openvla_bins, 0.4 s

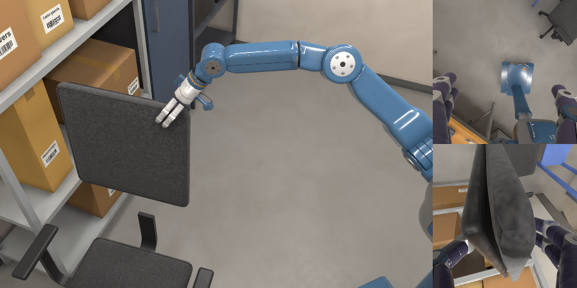R -142 -87 1174, -58 56 59, -30 53 -79, 66, tips 0 -42 146, 12 41 146, -12 42 147. L 315 322 485, -3 68 73, -40 -68 62, 126, tips 0 75 145, 12 -74 147, -12 -74 147. Camera 1188, 3 -68 -73

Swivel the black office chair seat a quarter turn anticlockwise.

126 127 128 128 126 128 104 128 128 128 128 128 128 128 128 128 128 128 128 128 128 128 255 128 128 128 128 128 128 128 128 128
